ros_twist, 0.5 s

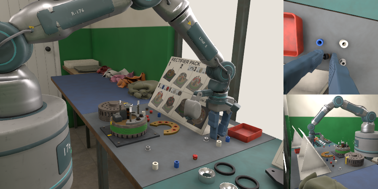R 687 114 18, 1 -1 -100, -96 -29 0, 20. Camera 328 -632 399, 10 96 -27, 99 -11 0

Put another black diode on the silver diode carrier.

twist: {linear: {x: -0.005, y: -0.003, z: -0.001}, angular: {x: 0.00, y: 0.01, z: 0.00}}
gripper: {position: 0.019}
